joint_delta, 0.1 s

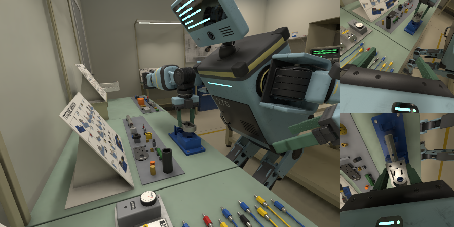R joints 121 18 -83 127 -87 96 -160, 329 -27 101, 0 0 -100, -100 0 0, 48. L joints 135 127 -88 128 140 -78 -64, 274 405 195, 34 -75 -58, -91 -41 0, 110. Torso joints 329. Base. Camera 631 651 368, -31 -91 -28, -94 34 -6

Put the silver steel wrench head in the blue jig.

R494501495501491497500490
